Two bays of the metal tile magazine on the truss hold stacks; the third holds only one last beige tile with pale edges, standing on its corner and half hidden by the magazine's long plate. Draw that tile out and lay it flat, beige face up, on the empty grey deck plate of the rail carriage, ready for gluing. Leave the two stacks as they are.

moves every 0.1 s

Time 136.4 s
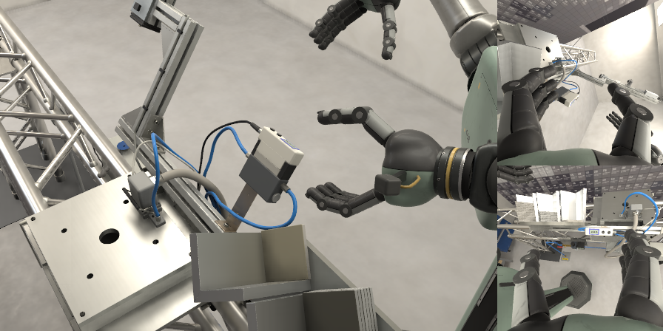C542 R546608458454562436427514567126t500425645i523574647m500574647r477574647e607601564 L525605372421533552497414551078t500553645i523458647m500458647r477458647e614628286

L510511511517489475500t500490500i500512500m500512500r500512500
L508512508511491479500t500490500i500512500m500512500r500512500e442498512
L506507509506494487500t500490500i500511500m500511500r500511500e465493509
L506503509502497493500t500490500i500505500m500505500r500505500e485488506
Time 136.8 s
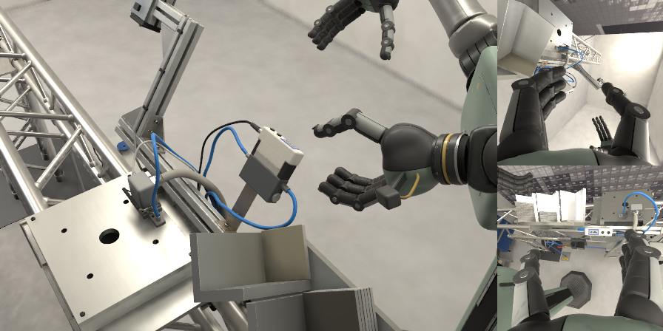C542 R545608458454562436427515567126t500425645i523574647m500574647r477574647e607601564 L527609376425545549470411535054t500543645i523471647m500471647r477471647e594626289

R504499500 L507501509501498494500t500490500i500504500m500504500r500504500e491487504
L507501509502498494500t500489500e492488504
L506501510502498494500t500492500i500501500m500501500r500501500e492488504
L504502510502498494500t500491498i500506499m500506499r500506499e493488504
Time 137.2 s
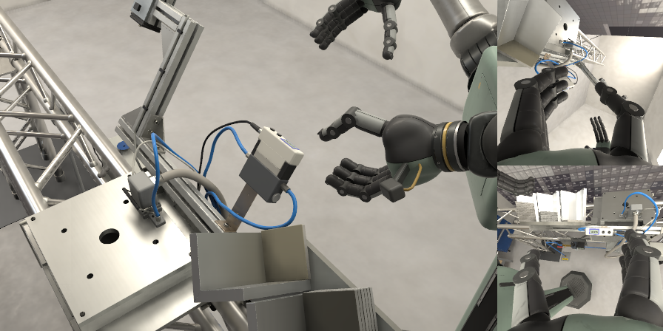C542 R546608458454562436427514567126t500425645i523574647m500574647r477574647e607601564 L530610380428550548461413532042t500532645i523473647m500473647r477473647e591621290

L504501509502498495500t500498500i500501500m500501500r500501500e495489504
L505501510502498495500t500497500e496488504
L506501510502498494500t500498500e495489503
L507504512502497492500e495483506
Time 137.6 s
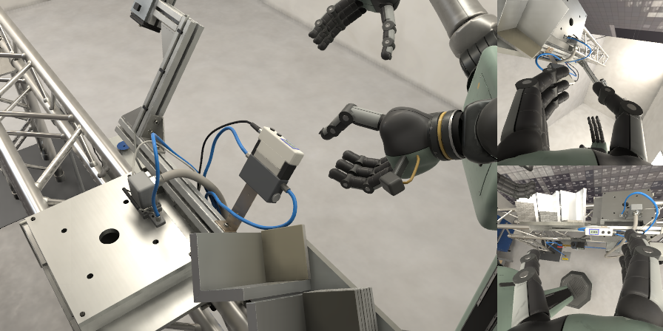C542 R546608458454562436427515567126t500425645i523574647m500574647r477574647e607601564 L531611384431555547452416527037t500529645i523475647m500475647r477475647e589616292

L507510515501494489500e496473510
L507513518500492487500t500499500e494466514
L507514519499490486500e492464517
L507520519497486485500e492456524
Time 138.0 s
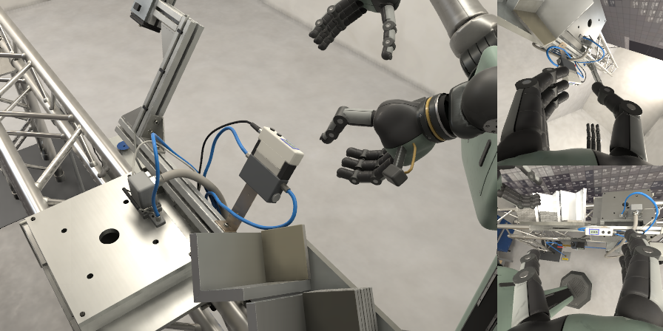C542 R546608458454562436427514567126t500425645i523574647m500574647r477574647e607601564 L534618391437568538433428519036t500528645i523474647m500474647r477474647e586602297

L507528518495480482500e492446534
L507533513493475483500e493443542
L506536509492472486500e495444549
L505536505491471490500e499446556
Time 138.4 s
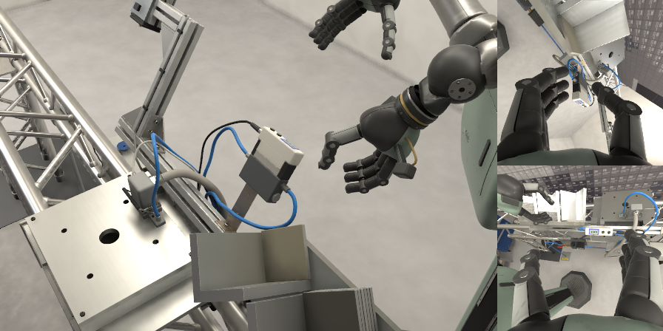C542 R546608458454562436427514567126t500425645i523574647m500574647r477574647e607601564 L536634395446584507416446496036t500528645i523474647m500474647r477474647e583578315

L504535501490470494500e503449563
L501530503491469498500e502455571
L496523508494470501500e499466574
L490519511497473504500e492480567
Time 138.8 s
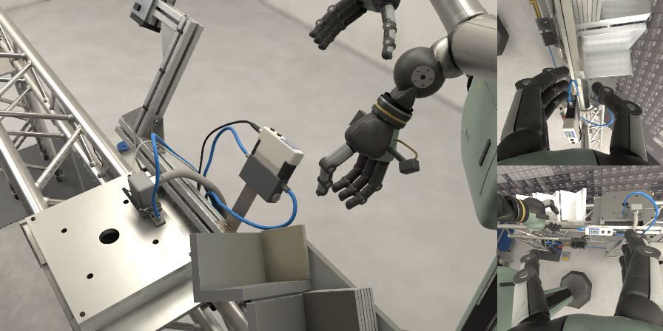C542 R546608459454562436427514567126t500425645i523574647m500574647r477574647e607601564 L534646397453584473424446464036t500528645i523474647m500474647r477474647e584559345

L484518512500478505500e491489557
L483519505501486504500e490497535
L486521495e486504513
L492516491e488506500
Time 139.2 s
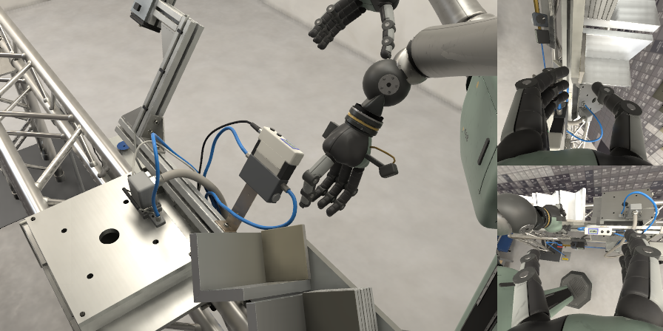C542 R546608459454562436427515567126t500425645i523574647m500574647r477574647e607601564 L527655398455582465434443452036t500528645i523474647m500474647r477474647e579557361

hold
hold
L502499500
Li500501500m500501500r500501500
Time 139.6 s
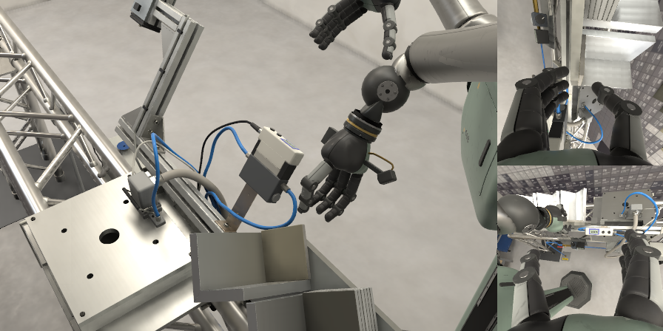C542 R546608459454562436427514567126t500425645i523574647m500574647r477574647e607601564 L527655397454582466434443452036t500528645i523474647m500474647r477474647e577558361

L497505496t500496500i500504500m500504500r500504500
L492513490t500496499i500503499m500503499r500503499
L490517487t500500501i500501500m500501500r500501500
L490517487t500498500i500502500m500502500r500502500
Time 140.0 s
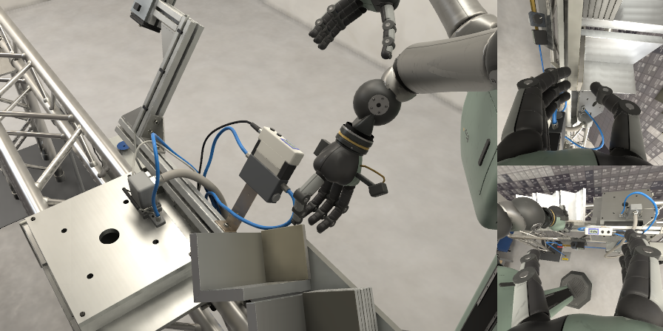C542 R546608459454562436427515567126t500425645i523574647m500574647r477574647e607601564 L523661394454582466434443452031t500526645i523477646m500477646r477477646e573560360

L493514491500501501500t500494498i500503499m500503499r500503499
L495510495t500499500i500501500m500501500r500501500
L498505497t500498500i500501500m500501500r500501500
Lt500493498i500504499m500504499r500504499
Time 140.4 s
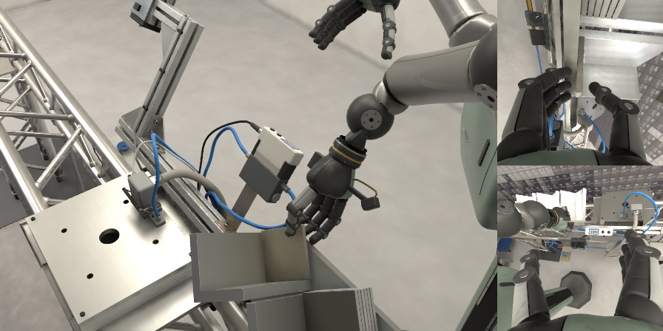C542 R546608459454562436427515567126t500425645i523574647m500574647r477574647e607601564 L521665392453582466434442452027t500523644i523479646m500479646r477479646e570563359

Lt500500501i500500501m500500501r500500501
hold
Li500498501m500498501r500498501
Li500499500m500499500r500499500
Lt500501500
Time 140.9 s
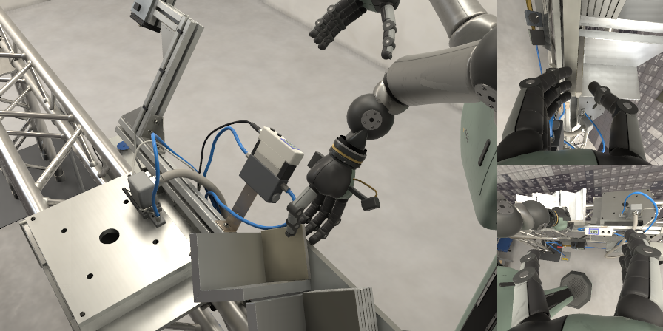C542 R546608459454562436427515567126t500425645i523574647m500574647r477574647e607601564 L521665392453582466434442452026t500523645i523479647m500479647r477479647e570563359

L502499498
hold
L502499499
hold
hold
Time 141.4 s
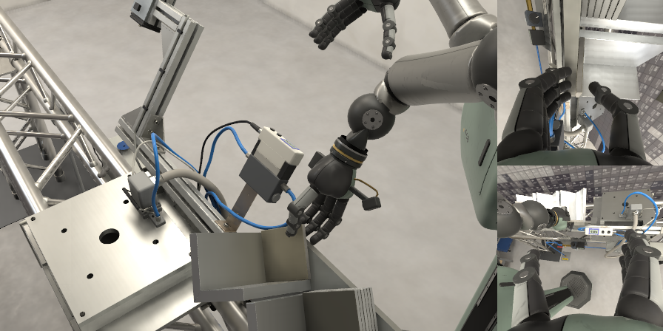C542 R546608459454562436427515567126t500425645i523574647m500574647r477574647e607601564 L522665392453582466434442452027t500523645i523479647m500479647r477479647e570562359

L500501498t500497500i500503500m500503500r500503500
Lt500495500i500506500m500506500r500506500
L500501498t500495500
L500501498t500495500i500505500m500506500r500506500
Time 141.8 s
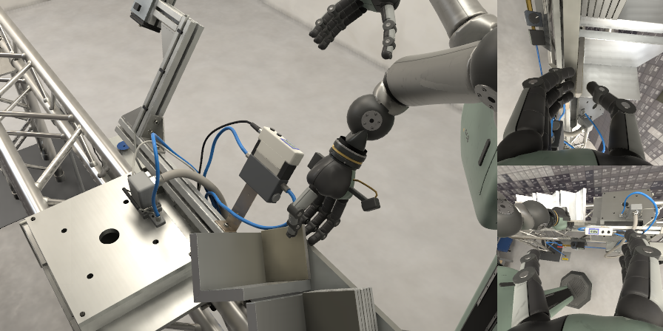C542 R546608459454562436427515567126t500425645i523574647m500574647r477574647e607601564 L521665392453582466434442452018t500519645i523483647m500483647r477483647e570563359

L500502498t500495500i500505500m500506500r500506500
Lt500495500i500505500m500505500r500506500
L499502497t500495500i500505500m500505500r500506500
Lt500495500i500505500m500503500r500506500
